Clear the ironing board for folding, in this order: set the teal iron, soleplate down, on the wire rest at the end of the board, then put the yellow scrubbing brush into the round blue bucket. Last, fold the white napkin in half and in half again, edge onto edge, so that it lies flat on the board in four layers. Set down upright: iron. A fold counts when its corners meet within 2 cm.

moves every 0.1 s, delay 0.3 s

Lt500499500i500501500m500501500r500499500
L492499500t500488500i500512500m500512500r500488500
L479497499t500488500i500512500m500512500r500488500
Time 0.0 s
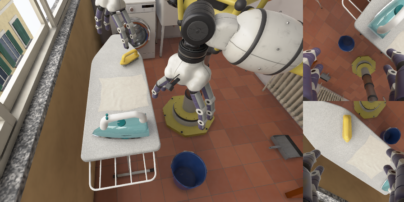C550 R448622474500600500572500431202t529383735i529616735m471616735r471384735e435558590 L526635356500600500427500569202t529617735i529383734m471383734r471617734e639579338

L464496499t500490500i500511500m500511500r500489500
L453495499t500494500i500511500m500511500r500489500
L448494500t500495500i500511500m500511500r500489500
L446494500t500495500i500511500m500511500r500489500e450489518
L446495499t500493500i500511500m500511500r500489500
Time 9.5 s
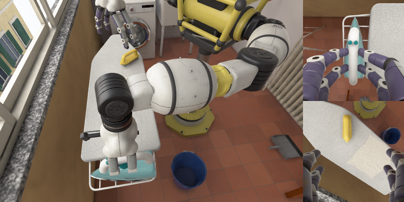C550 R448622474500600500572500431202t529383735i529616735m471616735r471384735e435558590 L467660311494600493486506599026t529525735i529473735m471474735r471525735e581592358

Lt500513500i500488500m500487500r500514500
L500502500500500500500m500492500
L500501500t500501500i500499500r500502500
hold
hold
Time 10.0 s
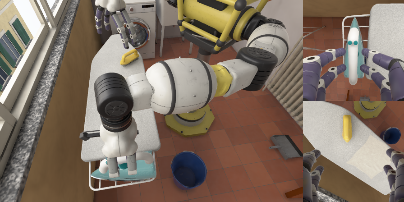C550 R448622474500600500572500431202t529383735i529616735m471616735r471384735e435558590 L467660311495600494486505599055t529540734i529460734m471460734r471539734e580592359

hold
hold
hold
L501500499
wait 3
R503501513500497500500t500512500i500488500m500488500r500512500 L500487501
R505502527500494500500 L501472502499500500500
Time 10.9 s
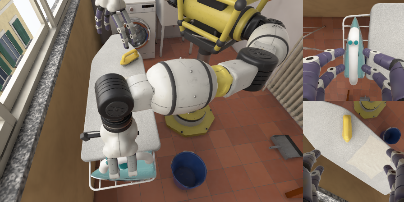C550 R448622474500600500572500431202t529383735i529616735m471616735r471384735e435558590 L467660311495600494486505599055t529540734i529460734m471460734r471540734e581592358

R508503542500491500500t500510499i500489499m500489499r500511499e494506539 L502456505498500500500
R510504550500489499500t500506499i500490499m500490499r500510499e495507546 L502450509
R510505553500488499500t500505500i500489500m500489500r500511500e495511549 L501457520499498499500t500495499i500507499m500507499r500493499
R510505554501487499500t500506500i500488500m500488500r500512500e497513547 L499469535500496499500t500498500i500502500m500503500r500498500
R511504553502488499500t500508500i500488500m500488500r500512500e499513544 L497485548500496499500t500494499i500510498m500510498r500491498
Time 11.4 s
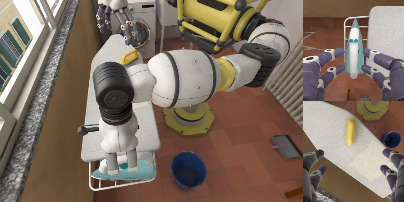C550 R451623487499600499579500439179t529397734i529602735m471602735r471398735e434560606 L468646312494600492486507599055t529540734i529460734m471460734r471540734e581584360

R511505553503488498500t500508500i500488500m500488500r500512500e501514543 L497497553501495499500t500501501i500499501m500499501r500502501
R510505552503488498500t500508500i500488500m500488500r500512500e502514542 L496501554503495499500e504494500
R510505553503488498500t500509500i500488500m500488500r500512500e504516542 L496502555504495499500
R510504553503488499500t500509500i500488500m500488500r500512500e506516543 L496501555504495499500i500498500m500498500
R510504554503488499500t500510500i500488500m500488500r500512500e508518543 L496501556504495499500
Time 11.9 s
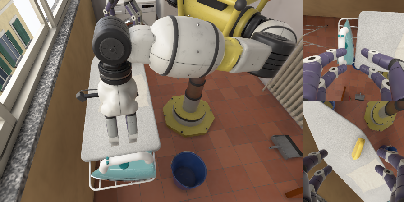C550 R458626516499600498592500460148t529409734i529583734m471583734r471417734e434569633 L467635334494599489478509597046t529536734i529465734m471465734r471535734e586578359

R510504553503488499500t500510500i500488500m500488500r500512500e510518543 L495501556504495499500
R511505554503488499500t500510500i500488500m500488500r500512500e512520544 L496501557504495499500
R511505554503488499500t500510500i500488500m500488500r500512500e515520544 L496501556504496499500
R511505554503488498500t500511500i500488500m500488500r500512500 L496501556504495499500
R510505553503488498500t500512500i500488500m500488500r500512500 L496502555504495498500
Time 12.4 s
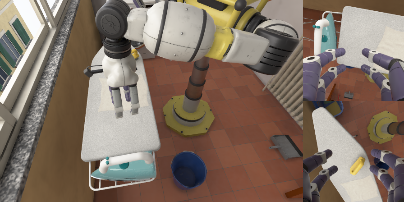C550 R464629545499600498598501483113t529425734i529564734m471564734r471437734e441580659 L466635364495600491468507595050t529538735i529462735m471462734r471538735e585575361

R510505553503488499500t500512500i500488500m500488500r500512500 L495502557503495498500
R509504548503490499500t500512500i500488500m500488500r500512500 L495502556503495499500
R508503541503491499500t500512500i500488500m500488500r500512500 L496502555503495499500
R506503531503493499500t500512500i500488500m500488500r500512500 L496503553503496499500
R504502521503495499500t500512500i500489500m500489500r500511500 L496504555503496499500
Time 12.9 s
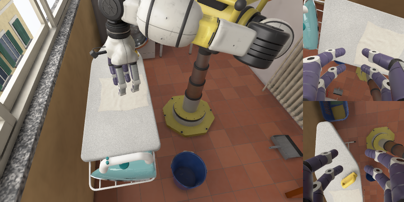C550 R470632574499600497600501506075t529444734i529545734m471545734r471455734e454595684 L465636394496600494459504591050t529538735i529462735m471462734r471538735e578573367

R502501511t500512500i500495500m500495500r500505500 L496505556503495499500e482496518
Rt500512500i500497500m500497500r500503500 L496505554502495499500
Rt500501499i500496499m500496499r500504499 L497505554502495500500
Rt500506498i500486496m500486496r500514496 L497507555502495500500
Rt500503500i500497499m500497499r500504499 L496507555502495500500
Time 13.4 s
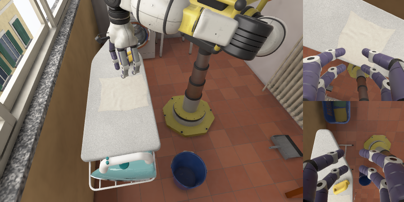C550 R473633586500600498599500516040t529464734i529530734m471530734r471470735e459601692 L463637424498600496450503587050t529538735i529462735m471462734r471538735e569570377

Rt500511497i500490496m500490496r500510496 L496508555502496500500
Rt500501501i500507502m500507502r500492502 L497509553502496500500
Rt500499502i500507503m500507503r500492503 L497509554502495500500
L497509553502495500500e482498527
L497509553502496500500
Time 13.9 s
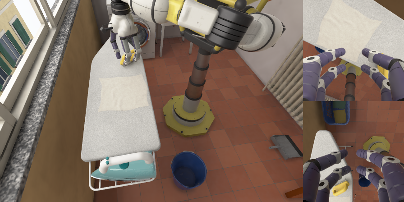C550 R473633586500600500599500516019t529474732i529519731m471519731r471481731e458600691 L462641454499600497442502581050t529538735i529462735m471462734r471538735e558570390

L497509554502496501500
L496509552502495501500
L497509549502495501500
L497508542501497501500
L498505531501498501500
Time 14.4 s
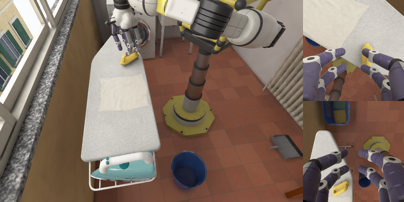C550 R473633586500600500599500516031t529471735i529528735m471528735r471472735e458600691 L461646483500600498434501575050t529538735i529462735m471462734r471538735e548569407

L499503521
L499502509502499501500
hold
hold
L500500500
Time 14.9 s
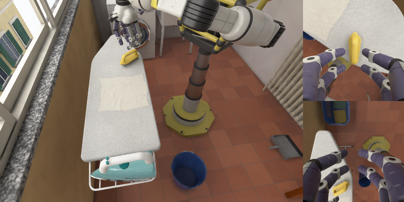C550 R473633586500600500599500516031t529471735i529528735m471528735r471472735e458600691 L461649502500600499430501571050t529538735i529462735m471462734r471538735e543570418

L500502500t500495500i500505500m500505500r500495500
L499513500t500497499i500504499m500504499r500496499
L499524499500501499500t500496500i500504500m500504500r500496500
L499529499t500497499i500503499m500503499r500497499
L499528499t500501500i500499500m500499500r500501500
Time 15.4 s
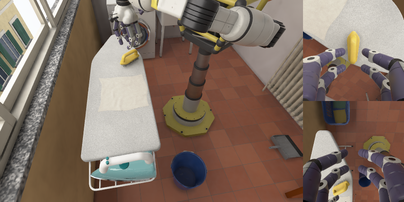C550 R473633586500600500599500516031t529471735i529528735m471528735r471472735e459600691 L461650502499600500430499571045t529535735i529465735m471465734r471535735e543571417

L500526500t500498499i500504499m500504499r500496499
L500522500t500501501i500499501m500498501r500501501
L500520500t500498500i500503500m500503500r500497500
L500517500t500495499i500507498m500507498r500493498
L500510500t500500501i500499500m500500501r500501500
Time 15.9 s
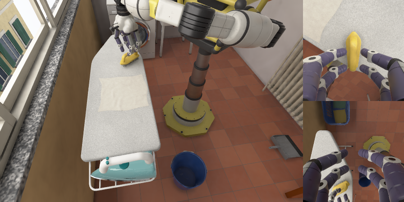C550 R473633586500600500599500516031t529471735i529528735m471528735r471472735e459600691 L460665501500600500430500572039t529533734i529468734m471468734r471532734e541579416

Lt500502501m500497501r500503501
hold
Lt500494500i500503501m500504501r500496501
Lt500494499m500505500
Lt500494500i500505500m500505500r500495500
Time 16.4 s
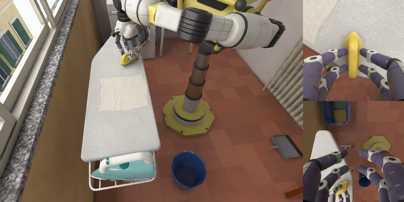C550 R473633586500600500599500516031t529471735i529528735m471528735r471472735e459600691 L460671501500600500430500572039t529532735i529468734m471469734r471532734e540581415

Lt500495500i500505500m500506500r500494500
Li500505500r500494500
Lt500495500i500505500m500506500r500494500
Lt500495500i500505500m500506500r500494500
Lt500495500i500505500m500506500r500494500
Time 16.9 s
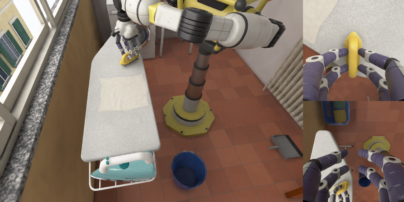C550 R473633586500600500599500516031t529471735i529528735m471528735r471472735e459600691 L460671501500600500430500572023t529523735i529475735m471476735r471524735e540581415

Lt500500499i500505500m500501500r500499500
Lt500498499i500504498m500505498r500496498
Lt500495498i500507497m500508496r500492496
Lt500492497i500509496m500511495r500489495
Lm500508497r500492497
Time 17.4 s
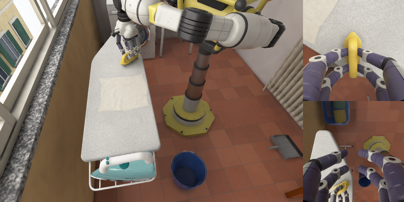C550 R473633586500600500599500516031t529471735i529528735m471528735r471472735e458600691 L460671501500600500430500572015t529520734i529480735m471480735r471519735e540581415

Lt500495498i500507497
Li500504499m500505499r500496499
Lt500498500r500495499
Lt500498500
L500498500i500503499m500505498
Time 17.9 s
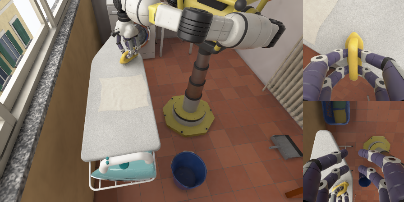C550 R473633586500600500599500516031t529471735i529528735m471528735r471472735e458600691 L460671501500600500430500572000t529512732i529487732m471488732r471511732e540581415

L500487499t500497499i500504499m500506498r500494498
L501473498
L506461493i500505499
L513456485r500494498
L522467473t500504502i500496502m500497502r500503502e520479474
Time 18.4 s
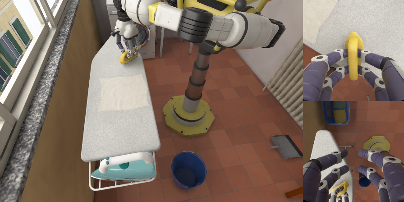C550 R473633586500600500599500516031t529471735i529528735m471528735r471472735e458600691 L460667501500600500430500572000t529511732i529488732m471489732r471511732e541579415

L530481463t500502501i500499500m500501500r500499500e526485462
L534494458t500498499i500504498m500506498r500495498e528494456
L535498456t500495498i500508497m500508496r500492496
L535500457
L535501457m500507497
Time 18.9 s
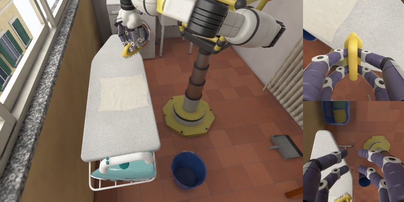C550 R473633586500600499599500516031t529471735i529528735m471528735r471472735e459601691 L471651488498600500430499572001t529514733i529487733m471488733r471512733e553569398

L535501457
L535501458t500503502i500496502m500497502r500503502
L535501458t500501500i500500501m500501500r500499500e534501468
L535501457t500497499i500505498m500506498r500494498e536501469
L535501456t500495498i500508497m500509497r500492497e538503470
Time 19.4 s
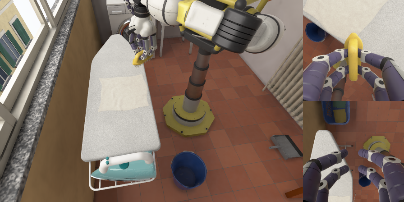C550 R473633586500600499599500516031t529471735i529528735m471528735r471472735e459601691 L489651465497600501430498572000t529512733i529489732m471489733r471511733e572570374

L535501458m500508497r500492497e538505472
L535501458t500495499m500508497r500492497e540506473
L535500458i500507498e542505475
L535501457t500503501i500497501m500499501r500502501e543506477
L535501457t500500499i500502499m500503499r500498499e543508479
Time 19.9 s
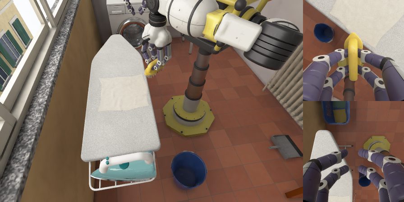C550 R473633586500600499599500516031t529471735i529528735m471528735r471472735e459601691 L507652441498600501430498572000t529512733i529490733m471489733r471511733e595573355

L534501458t500497498i500506497m500507497r500493497e544508481
L535501458t500494498i500509497m500510496r500490496e546508483
L536500457e547509485
L536501457e547510487
L534503458t500502501i500498501m500499501r500501501e545511490
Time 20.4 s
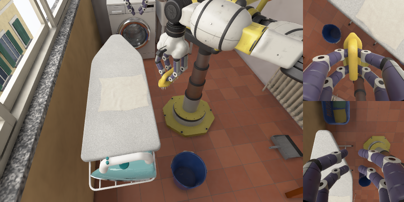C550 R473633586500600499599500516031t529471735i529528735m471528735r471472735e459601691 L525652418498600501430498572000t529512733i529490733m471489734r471511733e621577342

L534505459t500499500i500502499m500503499r500497499e545513492
L535508458t500496498i500506497m500508497r500493497e544515494
L534512459499500498500t500494498i500509497m500510496r500490496e545516495
L533518459t500495498i500508497e544517497
L532523461t500495498i500508497e542519499
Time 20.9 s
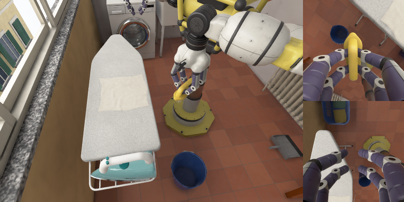C550 R473633586500600499599500516031t529471735i529528735m471528735r471472735e459601691 L544653395498600501430498572000t529513734i529489734m471489734r471511734e649585336

L529529465t500494498i500509497m500510496e538521500
L527535469e535522501
L523540473e530520502
L520545477i500509496r500490496e524518503
L515549482
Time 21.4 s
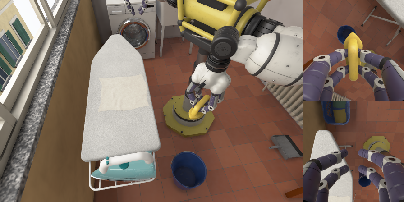C550 R473633586500600499599500516031t529471735i529528735m471528735r471472735e459600691 L562667372499600502431498572000t529512734i529491734m471490734r471511734e674597334

L511550487
L508552491
L505553494
L503554497e502514500
L502555499e500513499
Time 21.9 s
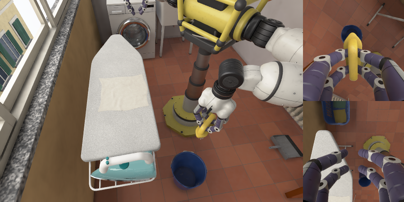C550 R473633586500600500599500516031t529471735i529528735m471528735r471472735e459600691 L569691363501600501430500572000t529512734i529491734m471490734r471511734e683608335

L501555501e497515498
L500555501e496515499
L500554501e497515499
L500552501
L501553501
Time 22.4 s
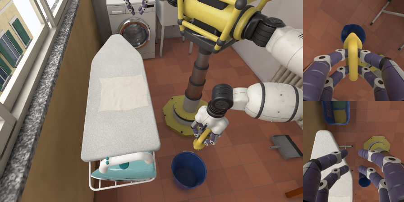C550 R473633586500600500599500516031t529471735i529528735m471528735r471472735e459600691 L570724362502600501430501572000t529512734i529491734m471490734r471511734e681616334

L501556501
L500555501e491517499
L500553501e489518500
L500553501e488518500
L500555501
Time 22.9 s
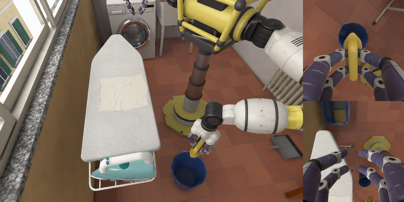C550 R473633586500600500599500516031t529471735i529528735m471528735r471472735e458601691 L570751362502600501430501572000t529512734i529491734m471490734r471511734e674625334

L501555501
L501554501
L501553501
L501553501e484523503
L500550501e484520503
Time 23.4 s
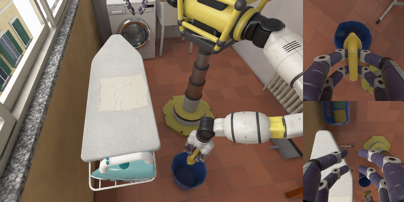C550 R473633586500600500599500516031t529471735i529528735m471528735r471472735e459600691 L570783362502600501430501572000t529512734i529491734m471490734r471511734e665637334

L500543500
L500530501
L501522502
L500510501
hold
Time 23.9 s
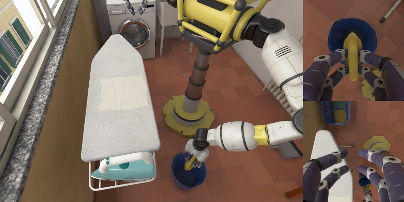C550 R473633586500600500599500516031t529471735i529528735m471528735r471472735e458600691 L570806362502600501430500572000t529512734i529491734m471490734r471511734e656648336

L500499500
hold
L500502500
L500512498
L499525496
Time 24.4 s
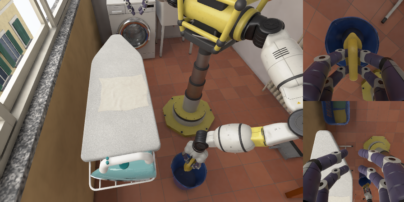C550 R473633586500600500599500516031t529471735i529528735m471528735r471472735e458600691 L570810362500600500430500572000t529512734i529491734m471490734r471511734e656650336

L499539496
L499548497e480526509
L500552499e479528511
L500552500e481531513
L501553500e483533515
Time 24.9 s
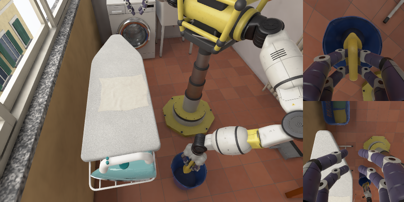C550 R473633586500600500599500516031t529471735i529528735m471528735r471472735e458600691 L570823361501600501430500572000t529512734i529491734m471490734r471511734e649659339

L500551500e484533516
L500550500e484533518
L500552500e483535522
L500553500e483536525
L500550500
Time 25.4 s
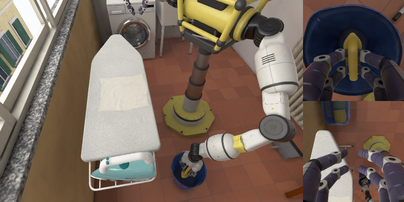C550 R473633586500600500599500516031t529471735i529528735m471528735r471472735e458600691 L570852361502600502430500572000t529512734i529491734m471490734r471511734e638676348

L501546500
L501541499
L500531499
L500520499
L500510499
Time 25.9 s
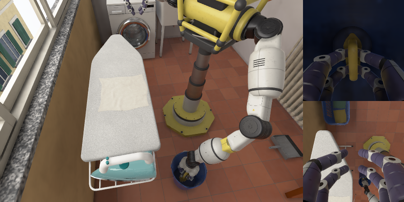C550 R473633586500600500599500516031t529471735i529528735m471528735r471472735e459600691 L570880361502600503430499572000t529512734i529491734m471490734r471511734e629696364

L499503499
hold
hold
L500501500
L500503500
